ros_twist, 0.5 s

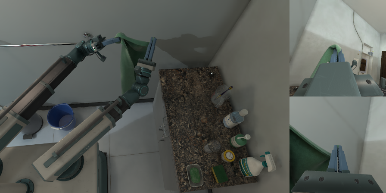R 526 -602 1424, 78 -32 54, -48 -86 18, 3. L 542 -441 1425, -27 -80 54, -81 49 32, 3. Camera -75 -442 2075, 43 -12 -90, -12 -99 7

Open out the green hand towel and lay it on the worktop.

right_twist: {linear: {x: -0.028, y: -0.041, z: 0.004}, angular: {x: 0.02, y: -0.02, z: -0.06}}
right_gripper: {position: 0.000}
left_twist: {linear: {x: -0.029, y: -0.044, z: 0.003}, angular: {x: 0.15, y: 0.40, z: -0.49}}
left_gripper: {position: 0.000}
